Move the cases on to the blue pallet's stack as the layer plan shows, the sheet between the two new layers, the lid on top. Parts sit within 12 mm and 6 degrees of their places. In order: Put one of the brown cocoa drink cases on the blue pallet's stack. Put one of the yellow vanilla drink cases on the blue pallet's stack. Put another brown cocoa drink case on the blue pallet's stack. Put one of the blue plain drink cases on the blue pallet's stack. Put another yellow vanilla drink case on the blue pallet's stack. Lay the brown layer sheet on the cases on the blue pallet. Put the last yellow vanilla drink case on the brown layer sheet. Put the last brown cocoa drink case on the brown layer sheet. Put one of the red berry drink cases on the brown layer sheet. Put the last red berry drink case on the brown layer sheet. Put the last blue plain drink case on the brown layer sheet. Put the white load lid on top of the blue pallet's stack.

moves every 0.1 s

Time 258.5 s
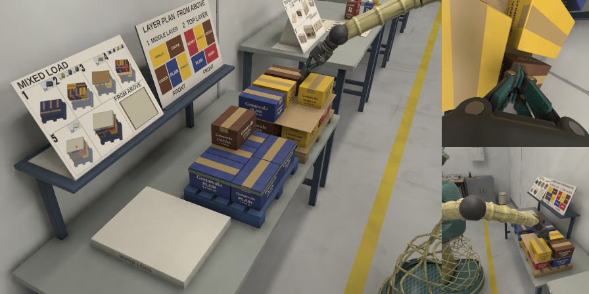C535 R597694682450582527428443540000e732592654

R497518499
R498518499
R504515497501500500500
R509510495
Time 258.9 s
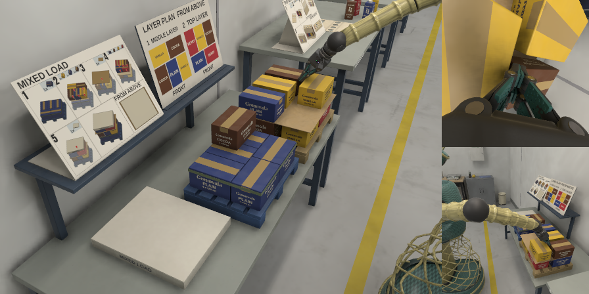C535 R597702682450582528428443540000e729595655

R517506490
R525506485
R526506485
R520507489
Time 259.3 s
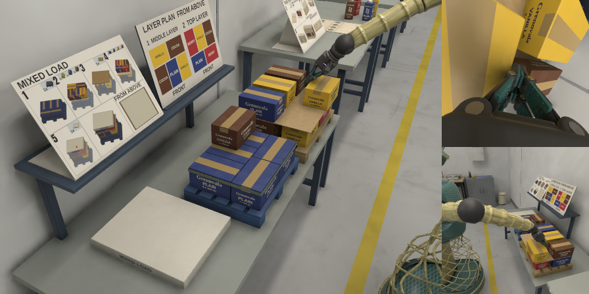C535 R604702677449581529429442540000e736594655

R512507493
hold
hold
hold
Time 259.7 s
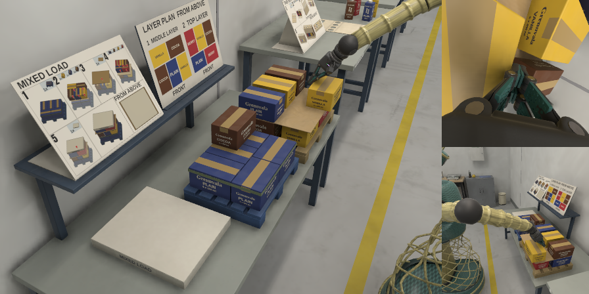C535 R606702676449581529429442539000e738593656

R502500499
R501492499
R503482497501500501500e512495500
R508475494502500504500e522495501
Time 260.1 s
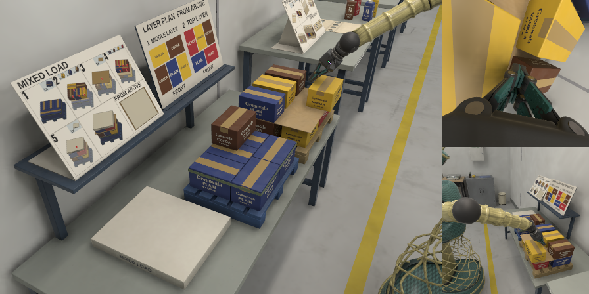C535 R607697675449581530430441539000e741592655

R519475490504500509500e540502504
R528475485507500512540e555511506
R536477481508500514540e566525507
R538478478508500516540e569534505
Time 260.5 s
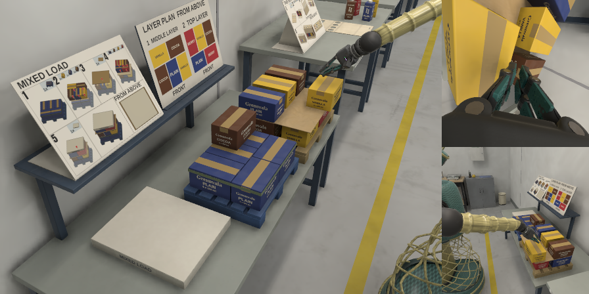C535 R620687668436567537441426533022e762596657

R537482478508500516540e567540502
R536488480509500515540e561543499
R531499483508500515540
R527510485508500515540
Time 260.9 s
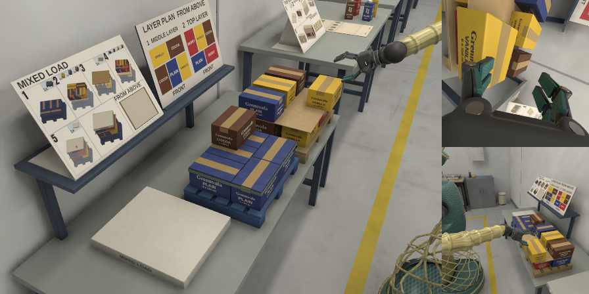C535 R634684660423546544460411523099e787613657

R519522490508499514526e525537498
R513530495508499514500e510529500
R507536497508500514500e494524503
R504541497508500515500e481519507
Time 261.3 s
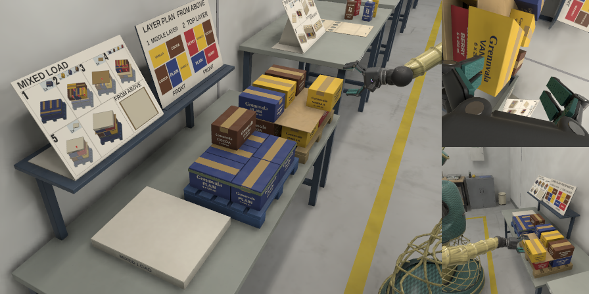C535 R639697658416524548478403512112e792626657

R502543498508500515500e469517509
R500545499508499514500
R499540499506499511500
R500527499504500508500
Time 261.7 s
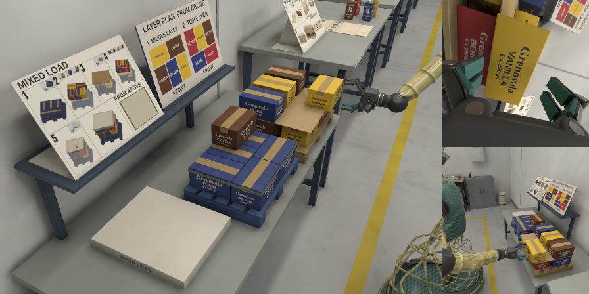C535 R640714658413504549497400502112e781636660

R500514498503500505500
R500506498
hold
hold
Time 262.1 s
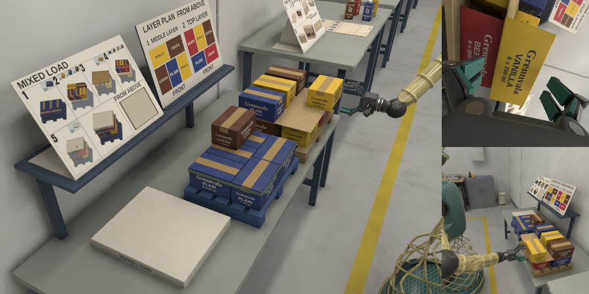C535 R640716657413500549500400500112e778640661

hold
R496499500
R491498502
R484497506
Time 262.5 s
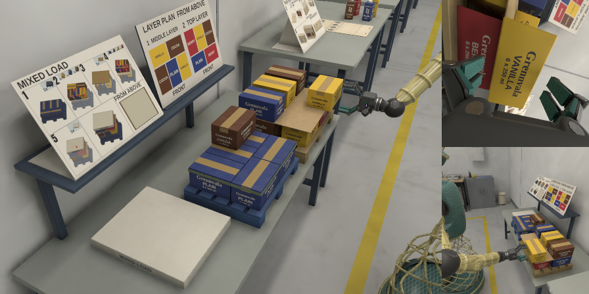C535 R637716658413500549500400500112e776640661

R480498509
R483498508
R489499506
R495499504
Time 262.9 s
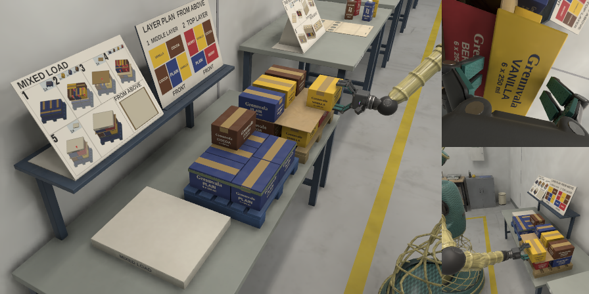C535 R631715662413500549500400500112e770639662

hold
hold
R500499499499500500460
R500500499499500500460
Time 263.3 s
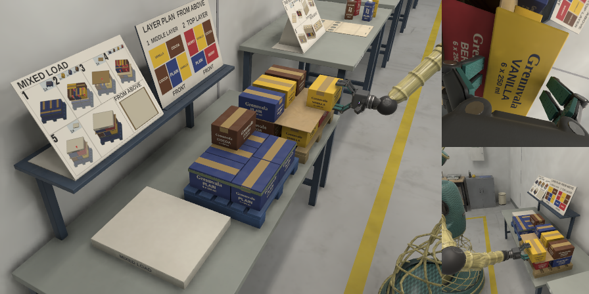C535 R631715662413500549500400501106e770639662

R500500499500500500460
R500500499501500500471
R499497500
R500494500
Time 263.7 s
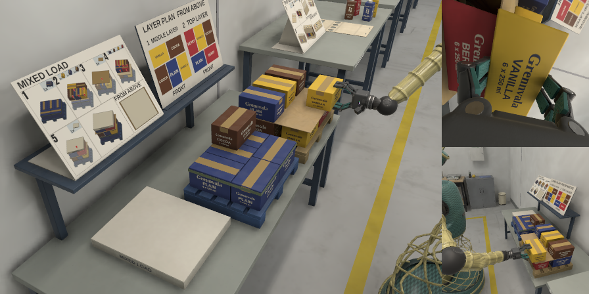C535 R631715662413501549500400501092e770639662

R500489500
R500482499
R500477498
R500478497
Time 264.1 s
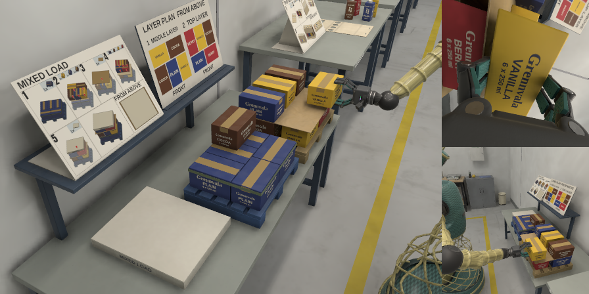C535 R631710661413503549497400502092e773635662

R500484498
R500488499
hold
hold
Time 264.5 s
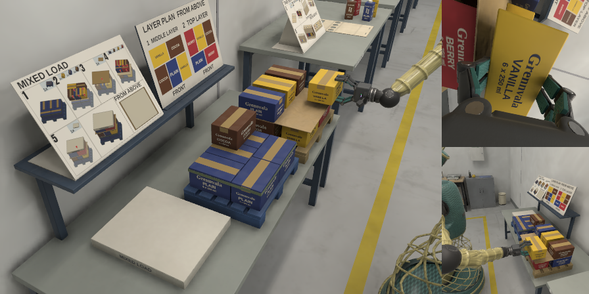C535 R631707661413503549497400501092e774634661

hold
R499495499502500504500
hold
R498495496
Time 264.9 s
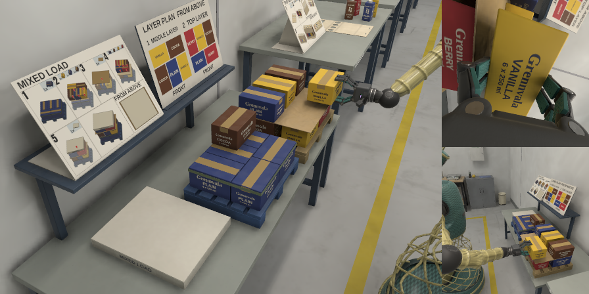C535 R631707661413502549498400501092e774634661

R495495490502500503500
R489494480
R482493468
R477492459
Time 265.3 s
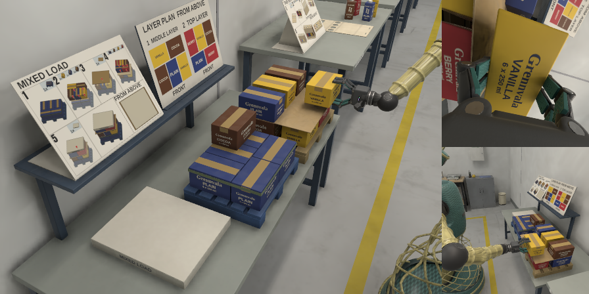C535 R625706652413502549499400501092e767634662

R474492454
R474492451
R474492451e456510499
R473492450501499502500e454511497
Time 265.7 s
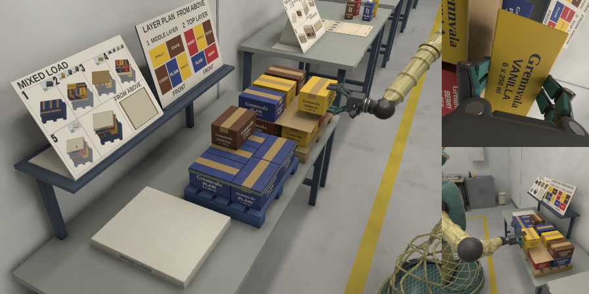C535 R614705632413502550498400501092e748637663

R471494451e450510495
R469494452e449511493
R469494452e448512490
R470494451e448514487
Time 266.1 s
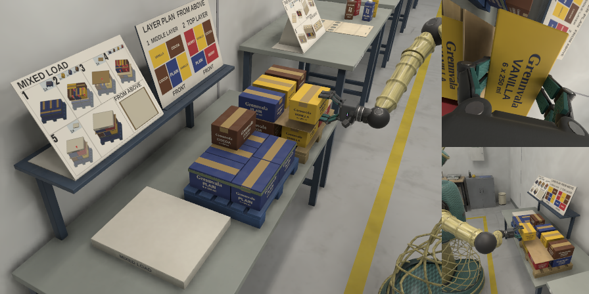C535 R601704612413503550497400502092e726641659

R470493451e449512485
R471494452
R471492453
R472494454
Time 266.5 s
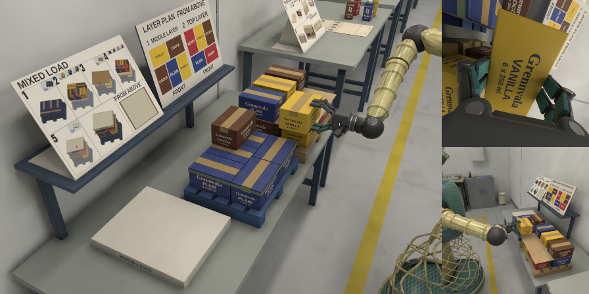C535 R588703591413503550498400502092e703646652

R472494453
R473496452e456516474
R473496451
R473496453
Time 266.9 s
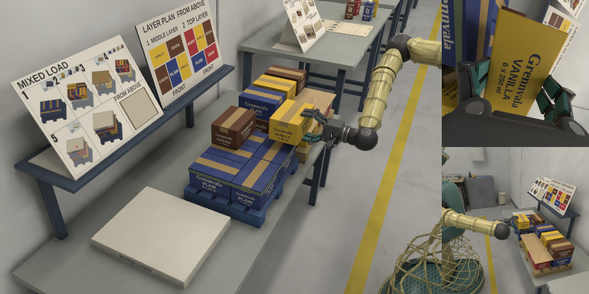C535 R576702571413503549498400502092e684652640

R471495453
R472497453
R474498455
R475500455
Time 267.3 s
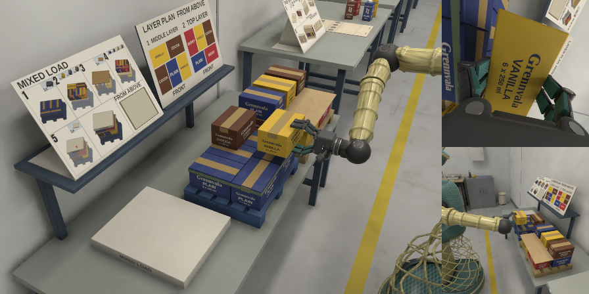C535 R564703552413503549498400501092e666657626

R475502453
R475505452502499504500e470518460
R476508453e473519459
R476512456
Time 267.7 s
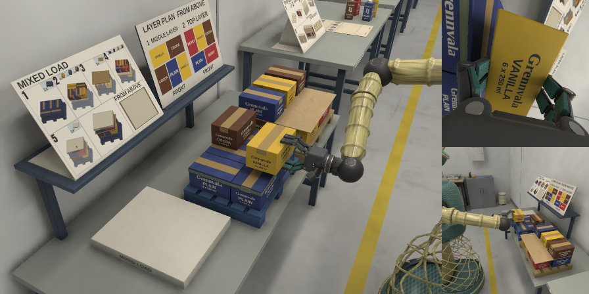C535 R552707532413501549499400501092e653664608

R475512459
R479510466
R486505477
R494500489
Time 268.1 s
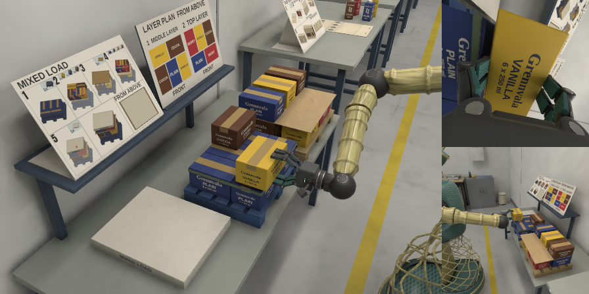C535 R544712519413502549499400501092e645669593

hold
hold
R501497501
hold
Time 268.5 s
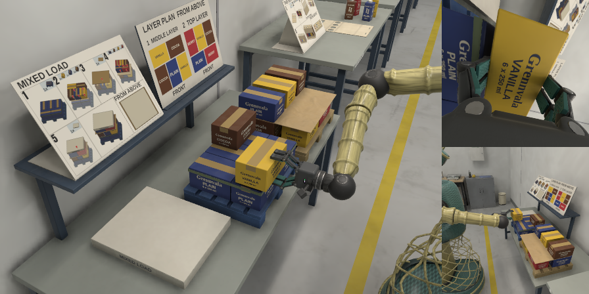C535 R544712519413502549499400501092e645670593

hold
hold
R501495500502500504500
hold
R501495500
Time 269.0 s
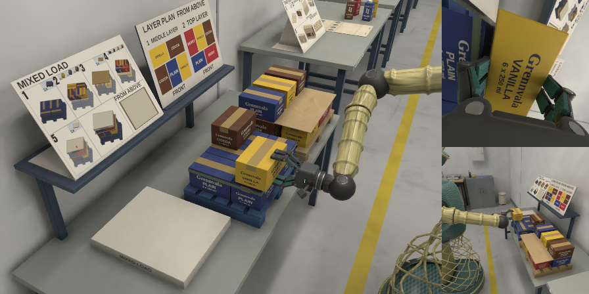C535 R544712519413501549500400501092e645670592

hold
hold
R504500503
R506503506501499503500
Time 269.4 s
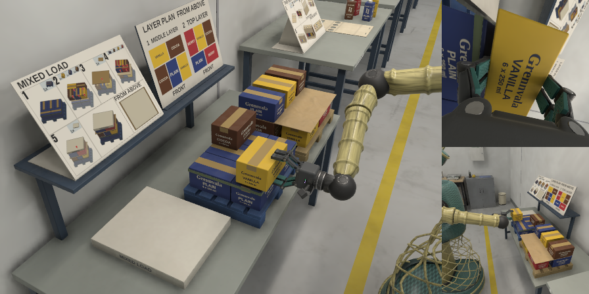C535 R545712520413501548500400501092e645670593

R506505506
R504505504502499504500
R503504501
R502502500
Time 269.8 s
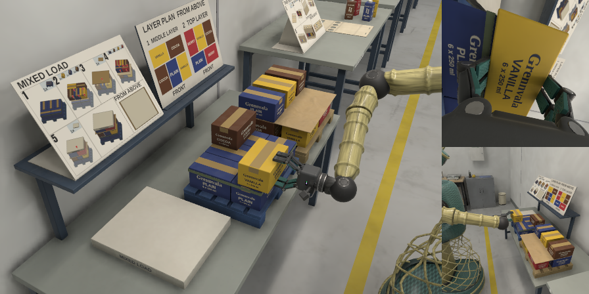C535 R546716522412500547501400501092e646671595

hold
R501500499500500500520
hold
hold
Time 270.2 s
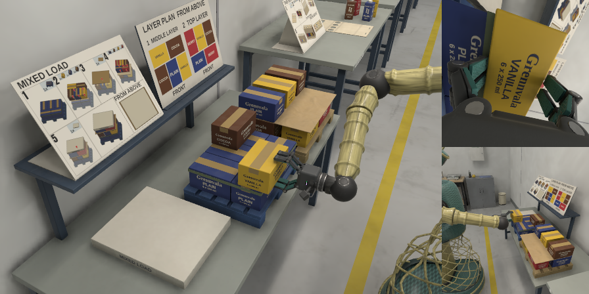C535 R546716521412500547500400501111e646671595

R501501500
hold
hold
hold
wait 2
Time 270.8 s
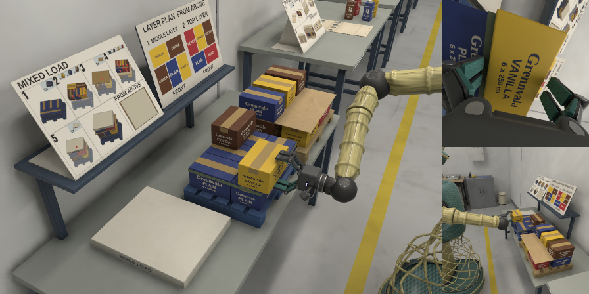C535 R546716521412500547501400501112e646671595

R500501500
hold
hold
hold
R506500496
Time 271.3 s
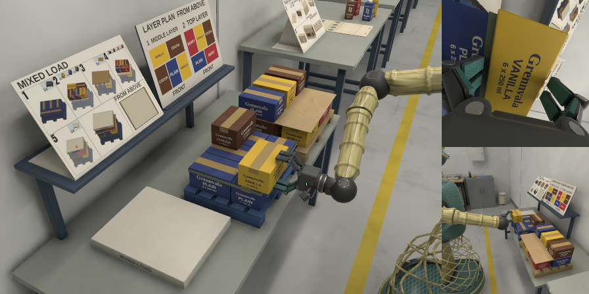C535 R546716522412500547501400501112e646672594

R512499493
R517499491499500498500
R518500491497501495500
R514502492495501490500
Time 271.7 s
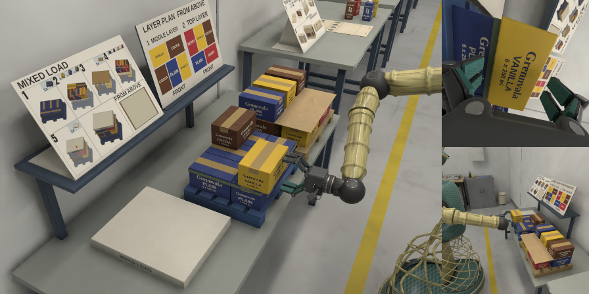C535 R553716518412504547497400503112e647672595

R508502495494500487500
R505502498494500487500e506504508
R504502499494501489500
hold
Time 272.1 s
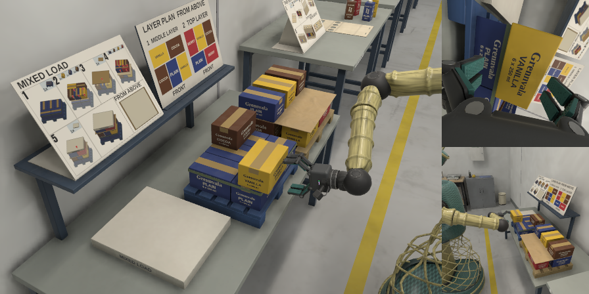C535 R556718517415524547479403512112e649674597

R500500500499500498500
hold
R500500500500500500460
R500500500500500500460
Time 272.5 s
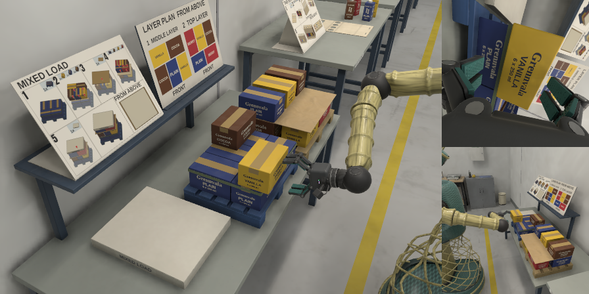C535 R556718517415526547477403513112e649674598

R500499500500500500460
R500499500500500500460
R500500500500500500460
R500500500500500500460
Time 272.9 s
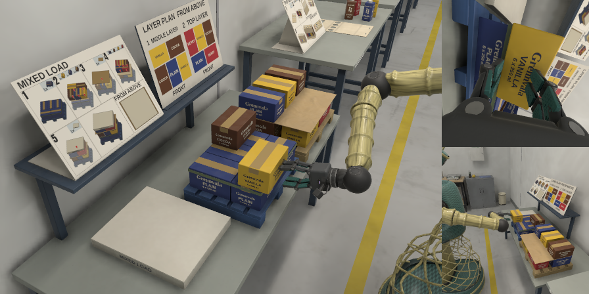C535 R556718517415526546477403513046e649674598

R500500500500500500460
R500500500500500500479
hold
hold
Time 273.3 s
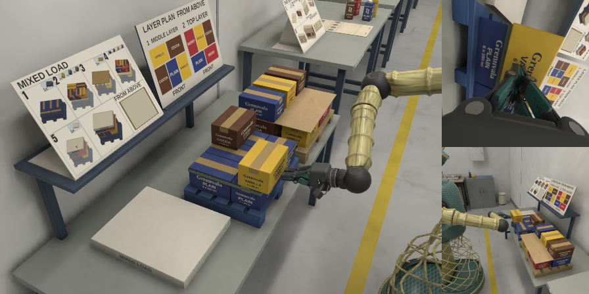C535 R556718517415526546477403513000e649674598

R498499501
R493499503
R488499506
R484500509
